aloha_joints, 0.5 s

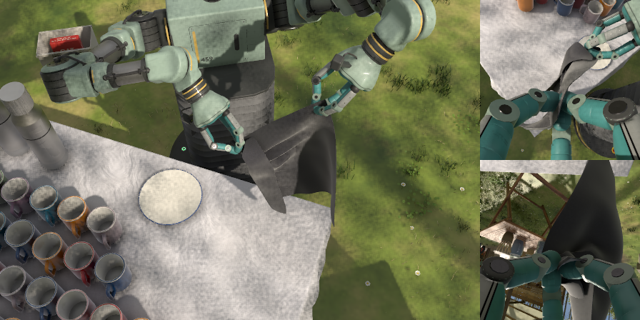R joints 115 32 -84 112 -118 78 130, 529 -6 341, 55 46 -69, -49 85 18, 1, tips 0 -8 144, 0 8 142, -9 -5 141. L joints 137 24 -126 40 -53 116 -144, 570 166 498, 12 -66 -75, -61 -64 47, 0, tips 0 6 144, 5 -4 144, -6 -2 144. Torso joints 207. Camera 1193 -54 1278, -56 4 -83, 15 99 -5
[2.384, 0.416, -2.198, 0.699, -0.923, 2.031, -2.508, 0.00, 0.000, 0.006, 0.144, 0.005, -0.004, 0.144, -0.006, -0.002, 0.144, 2.002, 0.552, -1.470, 1.952, -2.063, 1.355, 2.274, 0.01, 0.000, -0.008, 0.144, 0.000, 0.008, 0.142, -0.009, -0.005, 0.141, 0.207]

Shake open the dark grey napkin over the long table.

[2.384, 0.417, -2.197, 0.698, -0.923, 2.032, -2.508, 0.21, 0.000, -0.015, 0.129, -0.023, 0.013, 0.118, 0.023, 0.013, 0.119, 1.856, 0.475, -1.535, 1.998, -2.390, 1.218, 2.393, 0.36, 0.000, -0.030, 0.147, 0.031, 0.017, 0.147, -0.030, 0.018, 0.146, 0.207]
